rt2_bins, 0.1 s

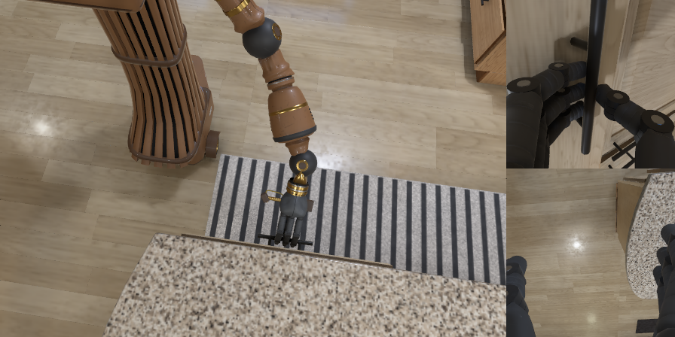R 675 8 678, 0 0 -100, 0 100 0, 126, tips 0 -75 145, 23 74 147, 0 74 147, -23 74 147. L 561 590 49, 82 -7 -57, -58 0 -82, 3, tips 0 12 143, 23 -10 146, 0 -9 146, -23 -9 146. Camera 753 524 1134, -34 -5 -94, -15 99 0

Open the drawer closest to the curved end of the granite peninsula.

0 128 128 128 128 128 128 0 128 128 128 128 128 128 128 128 128 128 128 128 112 128 128 127 130 128 255 128 128 128 128 128 128 128 128 128 128 128 128
